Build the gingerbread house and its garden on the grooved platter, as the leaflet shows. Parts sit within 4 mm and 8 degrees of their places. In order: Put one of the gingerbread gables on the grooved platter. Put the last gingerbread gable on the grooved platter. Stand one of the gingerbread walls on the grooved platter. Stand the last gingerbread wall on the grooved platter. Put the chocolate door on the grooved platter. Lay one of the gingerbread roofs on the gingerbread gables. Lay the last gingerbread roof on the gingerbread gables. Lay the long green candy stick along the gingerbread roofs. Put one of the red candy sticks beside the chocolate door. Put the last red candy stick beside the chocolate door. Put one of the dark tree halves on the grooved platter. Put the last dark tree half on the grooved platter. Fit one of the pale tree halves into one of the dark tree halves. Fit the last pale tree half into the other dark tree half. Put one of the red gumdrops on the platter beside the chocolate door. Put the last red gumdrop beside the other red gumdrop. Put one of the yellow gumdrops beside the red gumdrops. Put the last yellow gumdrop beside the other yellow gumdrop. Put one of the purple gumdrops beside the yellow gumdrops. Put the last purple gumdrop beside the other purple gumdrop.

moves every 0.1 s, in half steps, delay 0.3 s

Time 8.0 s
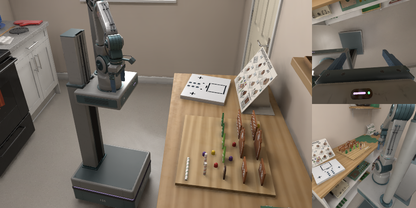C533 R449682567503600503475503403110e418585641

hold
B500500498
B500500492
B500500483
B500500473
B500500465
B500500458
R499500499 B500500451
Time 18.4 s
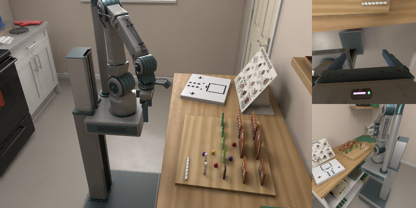C533 R489682507503600503490503401110e446585575

R541500541500500494500
R550504551500500492500
R557506561500498492500
R563508567499498490500
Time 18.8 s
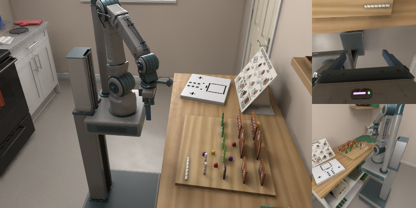C533 R493682511505600503491503401110e445585576

R569508570499498490500
R571506573500500489500
R573506574500500489500
R573506577500498489500
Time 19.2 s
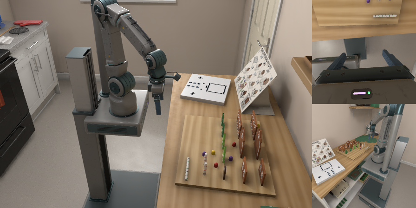C533 R504683523510599502492503400110e442586579

R574504579500498489500
R576504577500500489500
R574504576500500489500
R573506577500498489500
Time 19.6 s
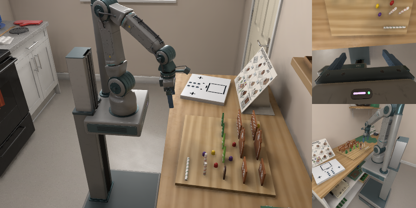C533 R519685539518598502492503400110e442586579

R571504579500498489500
R570504577500498489500
R573506574500498489500
R574508573500500489500
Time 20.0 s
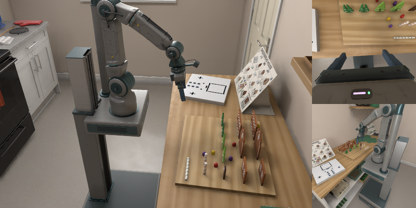C533 R534686555525597502493503400110e446585578

R576508574500500489500
R577506576499498487500
R574506576499498487500
R571506576500498489500
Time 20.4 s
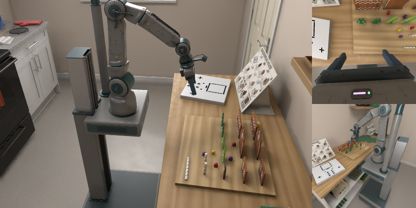C533 R549687571532595501494503400110e455585576

R571504576500498489500
R574506576500500489500
R577508573500500489500
R577510573500498489500
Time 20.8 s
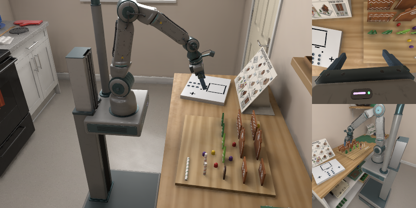C533 R564688587539592501495503400110e468586575

R573508571500498489500
R567506571499500490500
R569504573497500489500
R571504573499498487500
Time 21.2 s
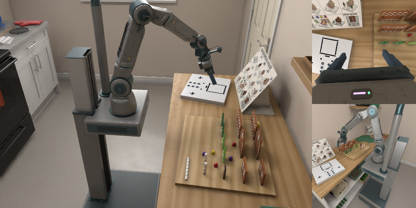C533 R580690603546589501496504400110e483590578

R571504576500498489500
R571502576500498489500
R571502576500500489500
R570500577500500489500
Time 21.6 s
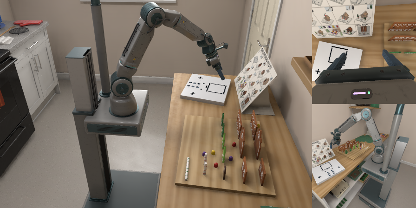C533 R594691618553585501497503400110e495596585

R569500573499498487500
R566500567499498487500e545548540
R557502559499498490500
R549504550500500492500
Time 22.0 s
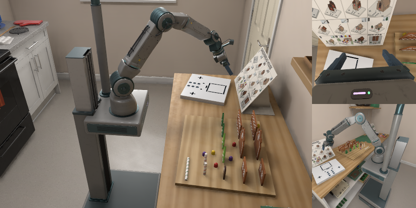C533 R608691635559581501497503400110e506605595

R539502540
R531500531500500494500
R522500520
R514500511
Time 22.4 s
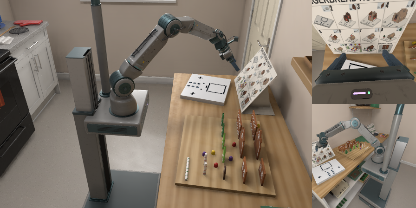C533 R621692647564577501498502400110e515614603

R506500506
hold
hold
hold
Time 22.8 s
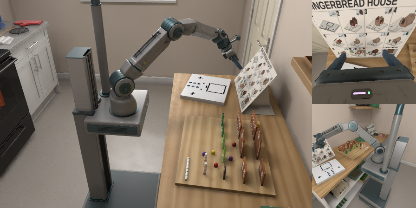C533 R626692652566575500498502400110e518620607

hold
hold
hold
R501500499
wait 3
R497500500
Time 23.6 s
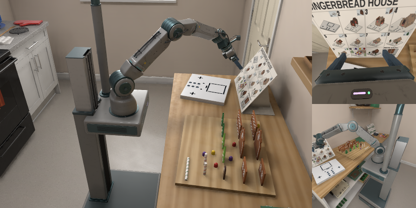C533 R626692653566575501498502400110e518620607

R494500500503504500500
R492502500506508503500
R487504501507512504500
R486506500508516506500
R482506501510520507500
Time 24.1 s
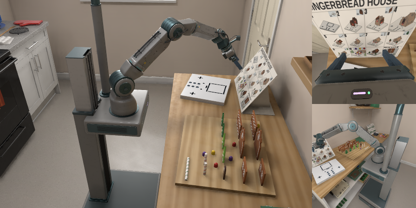C533 R625692653566575500496504400110e518619607

R479508498511524509500
R476512498514526509500
R476512498515528510500
R475512500515528510500
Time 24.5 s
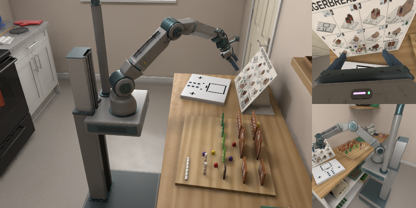C533 R622694653562578498484510402110e518619608

R475512503515528510500
R475512503515528510500
R476510501515528510500
R476510498515528513500
